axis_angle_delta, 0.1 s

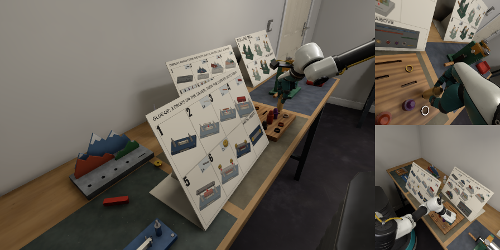R 432 -527 972, 0 0 -100, 61 -79 0, 11, tips 15 28 124, 15 63 125, 7 45 63, -10 42 56, -22 41 51. Base. Camera 213 334 1345, 56 -64 -52, -77 -64 -4

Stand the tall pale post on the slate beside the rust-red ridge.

position: 0.4 0.1 0.9; rotation: -0.23 -0.33 0.91 1.1; gripper: 0.0; thumb: 0.1 1.1 -0.3; index: 0.1 -1.0 -0.3; middle: 0.0 0.0 0.0; ring: 0.0 0.2 -0.1; little: 0.1 -0.1 0.1
base: 0.0 0.0 0.0
